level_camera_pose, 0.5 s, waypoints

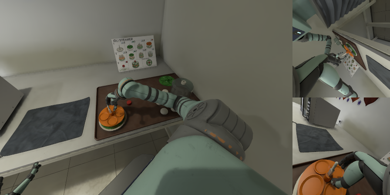R -195 442 341, -24 95 -21, -74 -4 67, 40, tips 13 13 104, 18 66 105, 3 65 105. L -420 409 36, -34 21 91, -94 0 -35, 81, tips 13 10 103, 18 -89 104, 3 -90 105. Base. Head -44 47. Camera 1550, 0 73 68, 100 -1 0
R451611335476595479426496567040t500500500i500500500m500500500 L395602259466521591406500465081t500500500i500500500m500500500 B500500500 E500500

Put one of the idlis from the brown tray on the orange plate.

R454610361484598486424498565068t500486500i500513500m500515500 B500500501
